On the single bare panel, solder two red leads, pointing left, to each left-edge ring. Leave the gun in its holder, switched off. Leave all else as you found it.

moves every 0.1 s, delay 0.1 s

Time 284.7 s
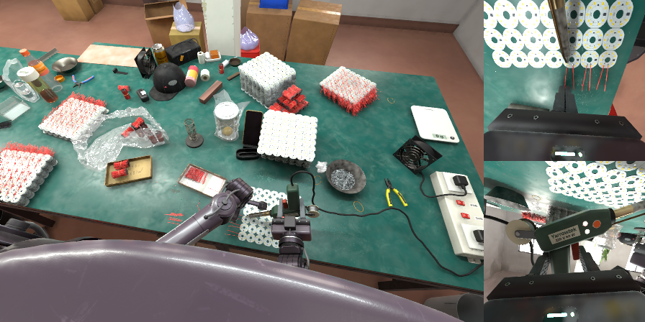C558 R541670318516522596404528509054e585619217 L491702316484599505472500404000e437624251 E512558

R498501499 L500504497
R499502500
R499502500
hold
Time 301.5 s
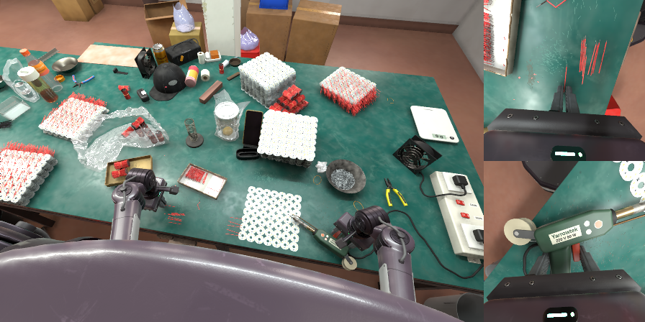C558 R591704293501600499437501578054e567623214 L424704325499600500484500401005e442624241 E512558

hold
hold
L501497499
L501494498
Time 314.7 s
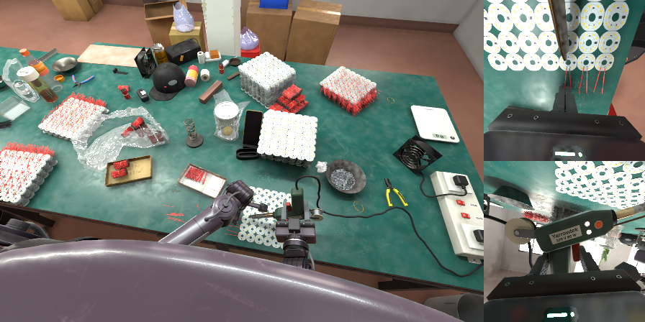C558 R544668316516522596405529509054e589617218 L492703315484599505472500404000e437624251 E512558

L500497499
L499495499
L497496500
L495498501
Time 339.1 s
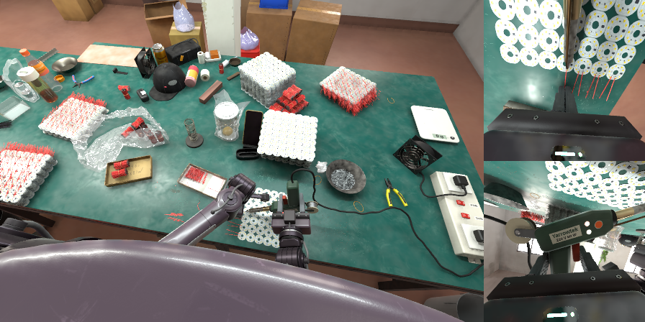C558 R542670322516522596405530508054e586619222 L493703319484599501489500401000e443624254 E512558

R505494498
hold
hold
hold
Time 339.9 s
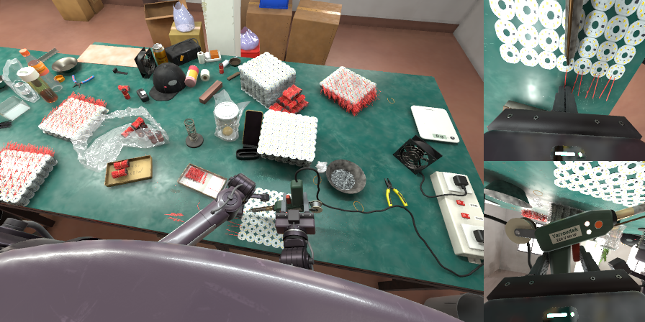C558 R544668322516522596405530509054e589617221 L493703319484599501489500401000e443624253 E512558

L497497499
L496498500
L497499500
hold
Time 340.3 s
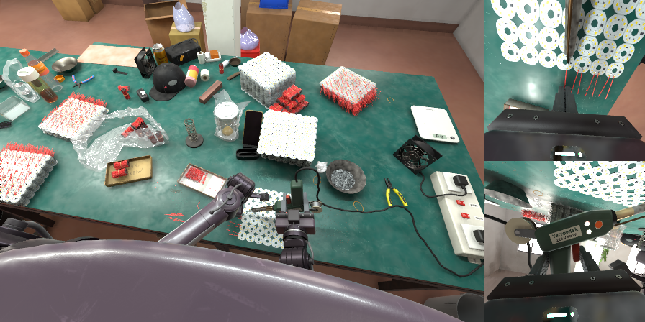C558 R544668322516522596405530509054e589617221 L492702319484599501489500401000e442624253 E512558

L499499499
hold
hold
hold
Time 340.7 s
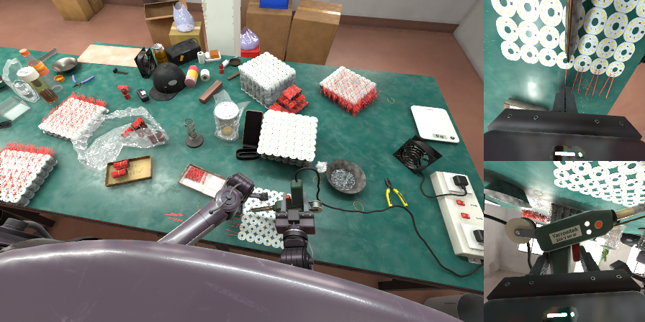C558 R544668322516522596405530509054e589617221 L492702319484599501489500401000e442624253 E512558

hold
hold
hold
hold
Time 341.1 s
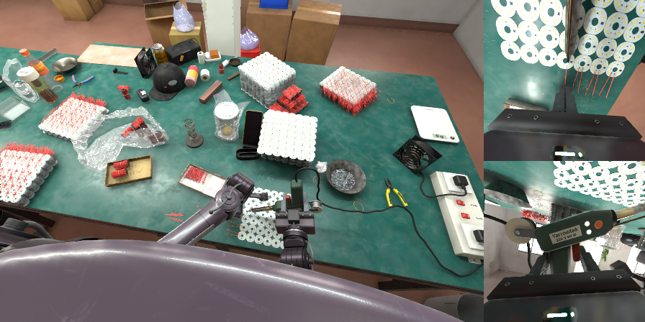C558 R544668322516522596405530509054e589617221 L492702319484599501489500401000e442624253 E512558

hold
hold
hold
hold
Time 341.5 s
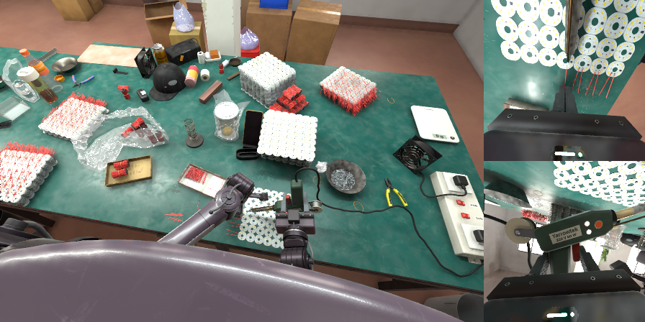C558 R544668322516522596405530509054e589617221 L492702319484599501489500401000e442624253 E512558

hold
hold
hold
hold
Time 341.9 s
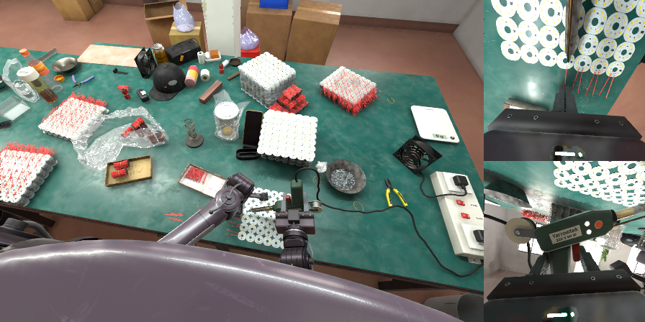C558 R544668322516522596405530509054e589617221 L492702319484599501489500401000e442624253 E512558

hold
hold
hold
hold
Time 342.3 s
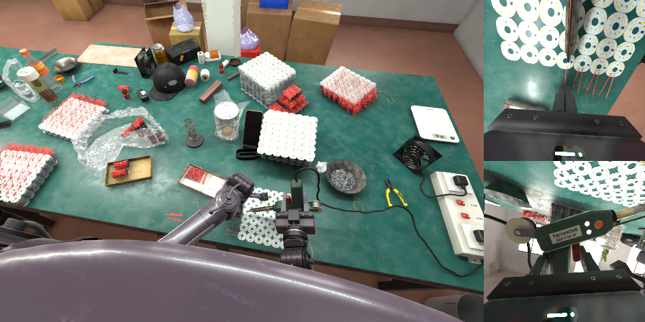C558 R544668322516522596405530509054e589617221 L492702319484599501489500401000e442624253 E512558

hold
hold
hold
hold
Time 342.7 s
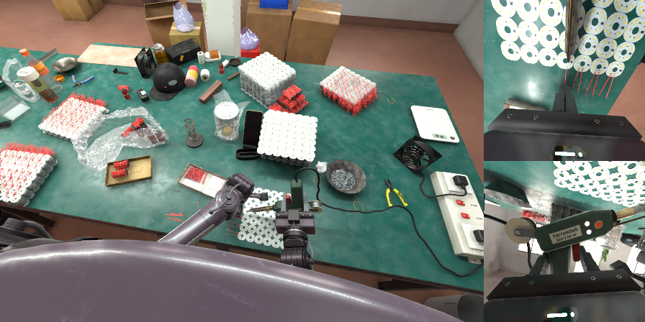C558 R544668322516522596405530509054e589617221 L492702319484599501489500401000e442624253 E512558

R498500500 L500498503
R497502500 L501497505
R497502500 L501498502
R497501499 L500501498
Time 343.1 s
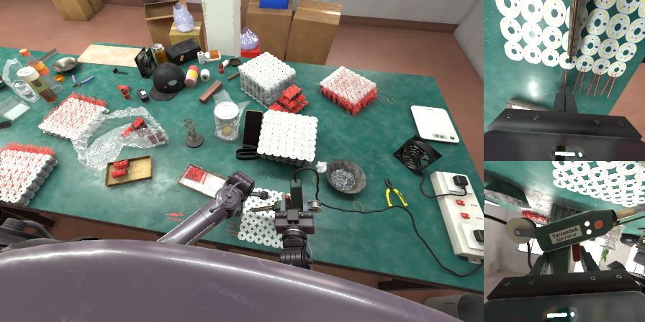C558 R544668322516522596405530509054e588618221 L492701321484599501489500401000e442624254 E512558

R498500499
L499500498
hold
hold
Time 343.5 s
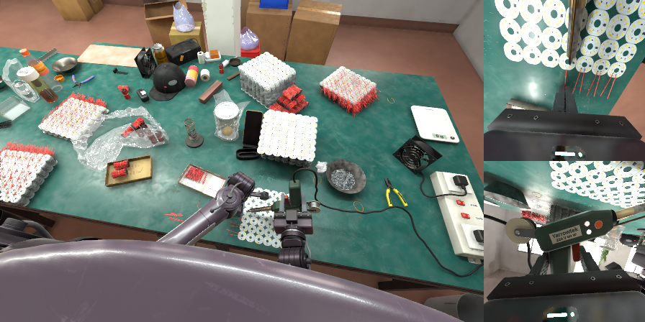C558 R543669322516522596405530509054e587618221 L493702320484599501489500401000e442624254 E512558

hold
R498499500 L500501498
R497500501 L500501497
R497501501 L500502497
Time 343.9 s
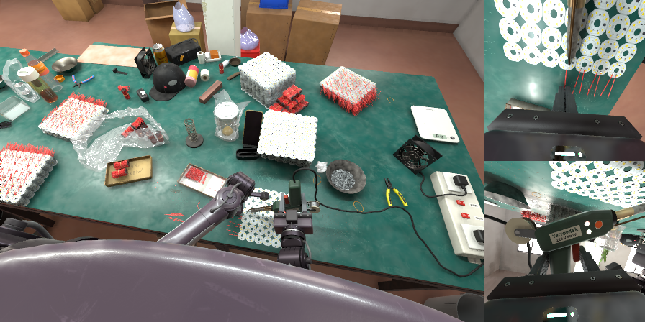C558 R543669323516522596405530509054e586618222 L493702320484599501489500401000e442624253 E512558

R498502500 L500502498e498500504
R499503499 Le498500504
R500504499
R500503498
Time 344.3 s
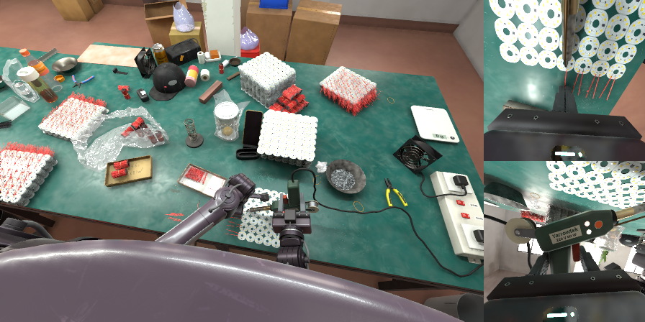C558 R542671323516522596405530509054e586619222 L493703319483599501489500401000e441624254 E512558

hold
hold
hold
hold
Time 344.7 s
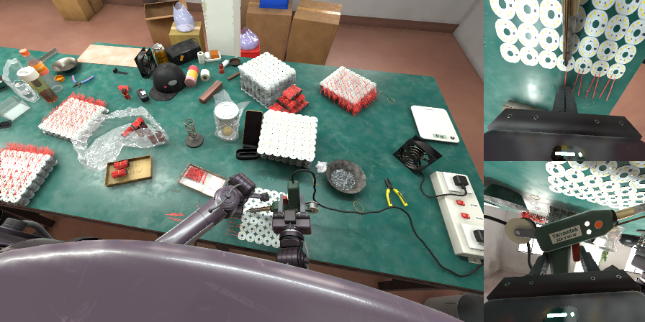C558 R543672323516522596405529509054e585619222 L493703319484599501489500401000e441624254 E512558

hold
hold
hold
hold
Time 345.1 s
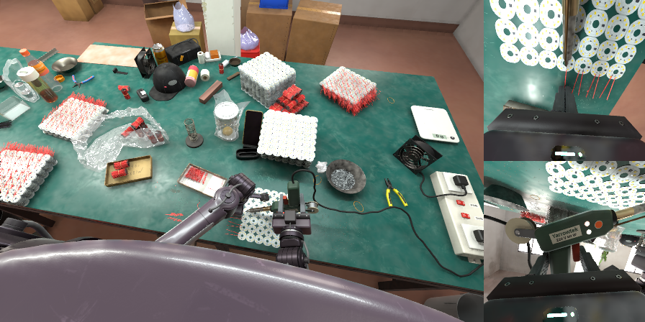C558 R543672323516522596405529509054e585619222 L493703319484599501489500401000e442624254 E512558

R501495500
R502491500
R501492500
R499495500
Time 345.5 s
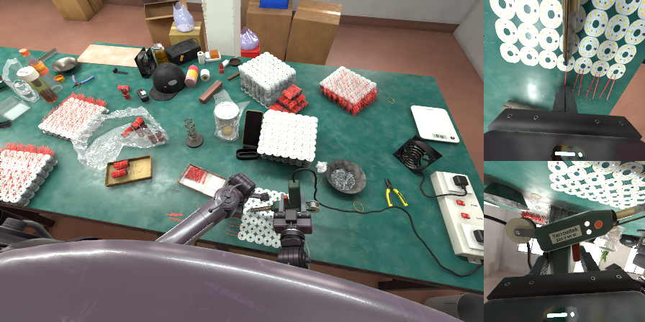C558 R543670323516522596405530508054e587618222 L493703319484599501489500401000e442624254 E512558

R498498500
R497499500
R496501500
R497502499
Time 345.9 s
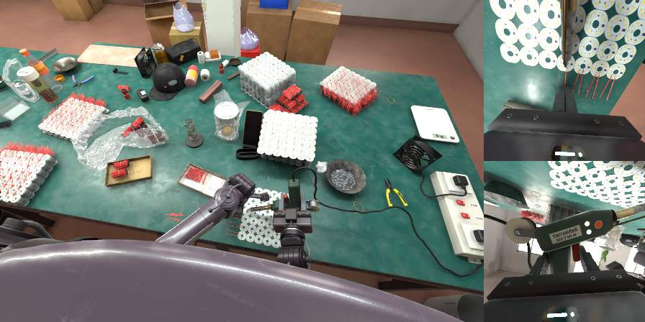C558 R543669323516522596405530509054e586618222 L493703319484599501489500401000e442624254 E512558

R498504499
R499506499
hold
R499501498
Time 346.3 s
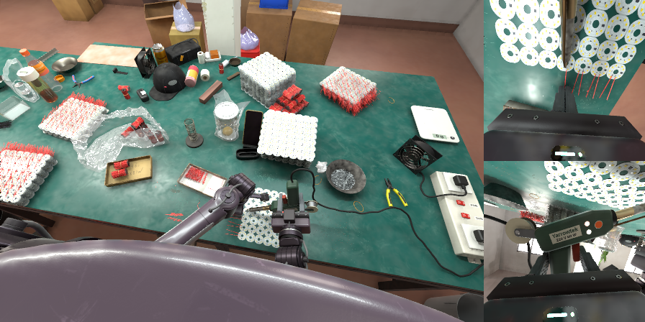C558 R542671323516522596405530509054e585619222 L493703319484599501489500401000e442624254 E512558

hold
R499500499
hold
hold
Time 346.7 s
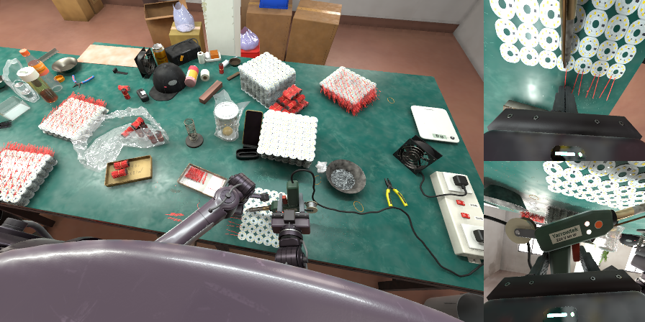C558 R542672323516522596405529509054e584619222 L493703320484599501489500401000e441624254 E512558

hold
hold
hold
R500495499
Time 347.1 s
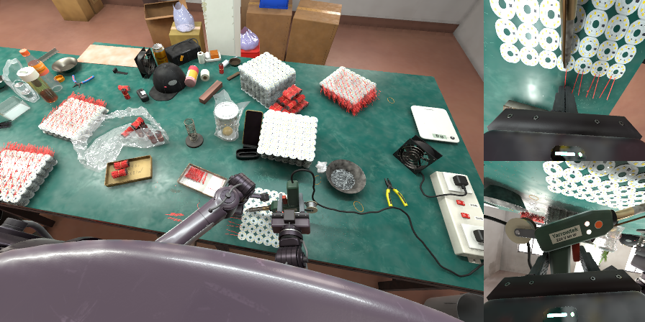C558 R542672323516522596405529509054e584619222 L493703320484599501489500401000e442624254 E512558

R501491499
R502491499
R502495498
hold
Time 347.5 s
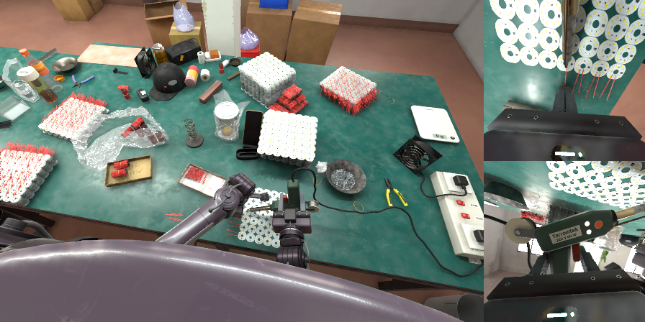C558 R543670323516522596405530508054e586619221 L493703319484599501489500401000e442624254 E512558

R497499499
R496500500
R497502499
R499505498
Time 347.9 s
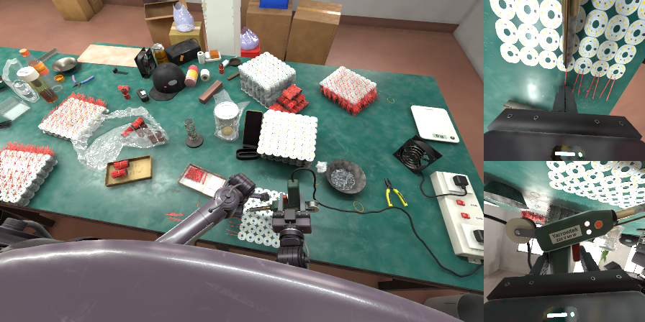C558 R542670323516522596405530509054e586619221 L493703319484599501489500401000e442624254 E512558

R500506498e498501504
R500504499
hold
hold
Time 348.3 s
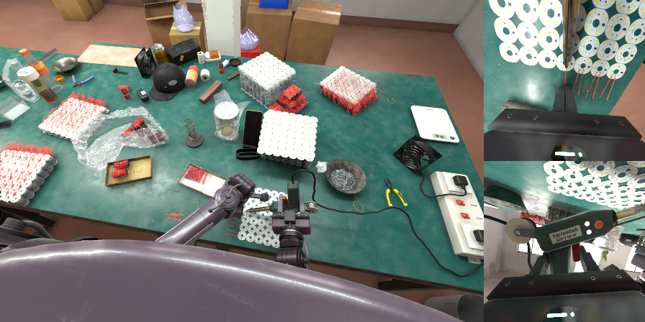C558 R542672323515522596404528509054e585619222 L493703320483599501489500401000e441624254 E512558

hold
hold
hold
hold
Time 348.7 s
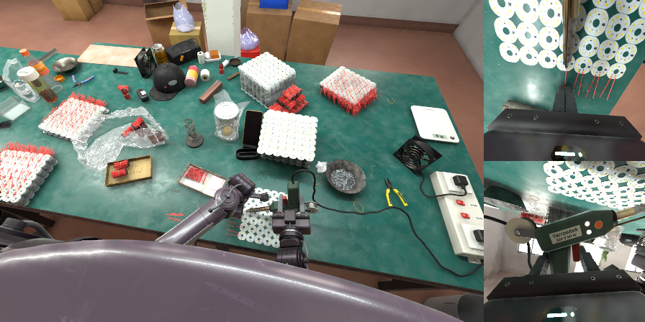C558 R542672323515522596404528509054e585619222 L493703320483599501489500401000e441624254 E512558

hold
hold
hold
hold
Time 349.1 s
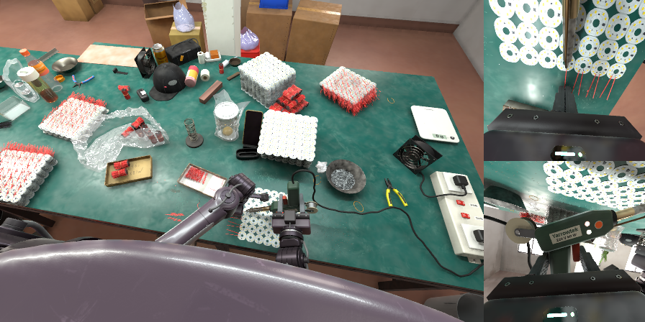C558 R542672323515522596404528509054e585619222 L493703320483599501489500401000e441624254 E512558

hold
R500498499
R502495499
R506493498 L500499500500499500500
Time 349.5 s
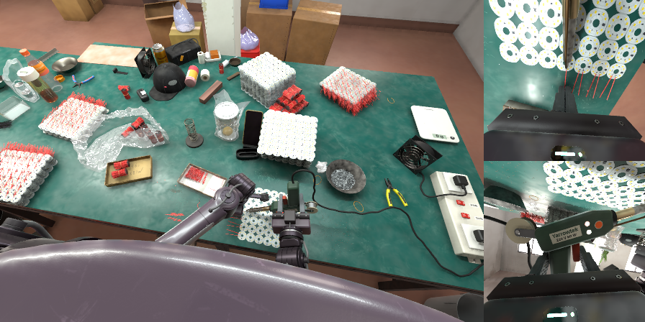C558 R542672323515522596405528509054e585619222 L493703320483599501489500401000e442624254 E512558

R508492498
R505495498
hold
hold
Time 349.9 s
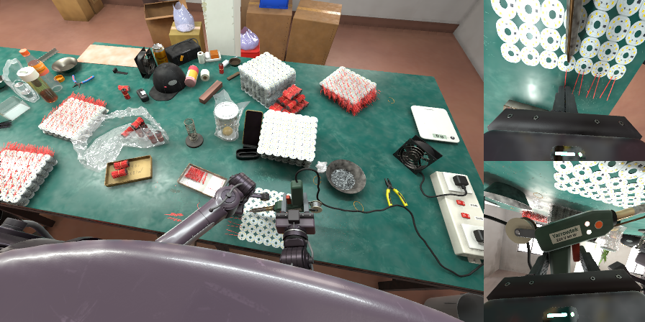C558 R545670322516522596405530509054e588618221 L493703320483599501490499401000e442624254 E512558

hold
hold
hold
L500498498
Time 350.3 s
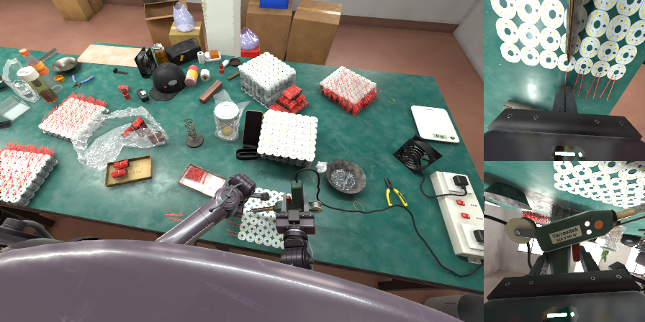C558 R545670322516522596405530509054e588618221 L493703320483599501490499401000e442624254 E512558

R499498499 L500496498
L497496499
L495498499
hold
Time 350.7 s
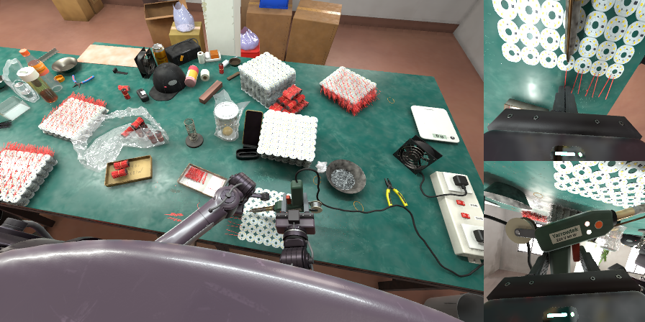C558 R545669322516522596405530509054e588618221 L493702319483599501490500401000e441624254 E512558

hold
hold
R499499500 L502498503
R498499500 L503496506
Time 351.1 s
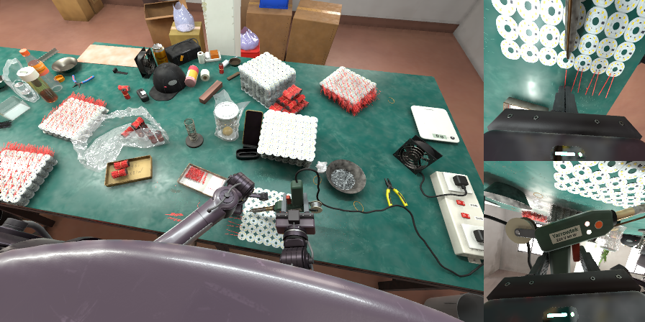C558 R545669322516522596405530509054e588618221 L492702319483599501490500401000e441624254 E512558

R497498500 L502498503
R497498500 L501502498
R497498499 L500503496
hold
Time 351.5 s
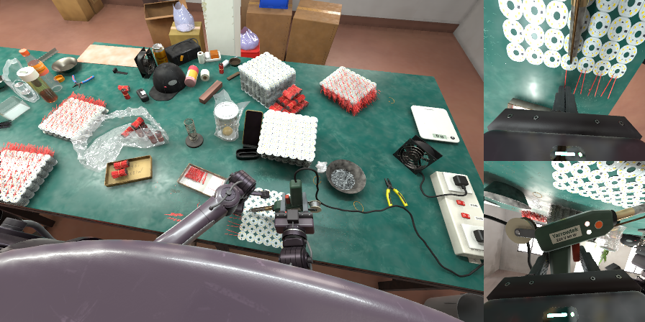C558 R544669323516522596405530509054e587618221 L493702321483599501490499401000e442624255 E512558

hold
hold
hold
R497499500 L499500498
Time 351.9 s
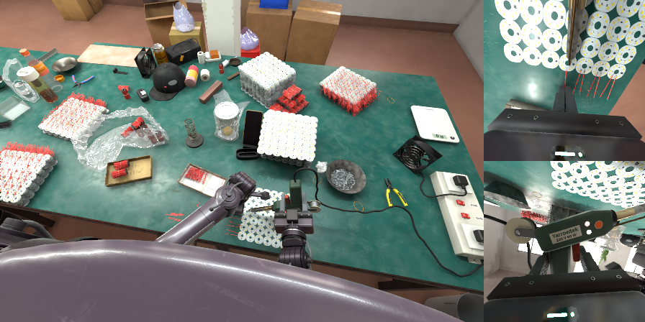C558 R544669323516522596405530509054e587618222 L493702320483599501490499401000e442624255 E512558

R495500500 L498500496501501500500
R495501500 L499501496
R497502499 L500502498
R499504499
